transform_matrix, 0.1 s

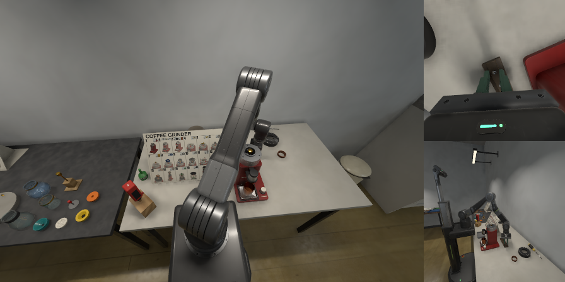R 510 -339 45, 0 0 -100, -94 34 0, 21. Base. Camera -88 -9 817, 69 -6 -73, -8 -100 0
matrix: -0.345 -0.939 0.001 0.510 -0.939 0.345 0.001 -0.339 -0.001 -0.001 -1.000 0.045; gripper: 0.021
base: 0.000 0.000 0.000

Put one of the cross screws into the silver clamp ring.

matrix: -0.345 -0.939 0.000 0.510 -0.939 0.345 0.002 -0.339 -0.001 0.000 -1.000 0.039; gripper: 0.016
